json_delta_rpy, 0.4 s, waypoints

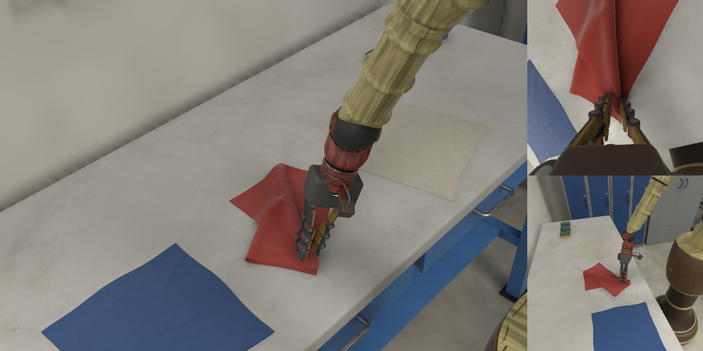R 566 34 28, 17 26 -95, -51 -80 -31, 17. Camera -4 592 868, 60 -49 -63, -68 -73 -8

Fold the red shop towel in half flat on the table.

{"arm": {"position": {"x": -5.6, "y": -7.5, "z": 29.1}, "rotation": {"roll": -0.6, "pitch": 0.3, "yaw": -1.7}, "grip": 0.20}}
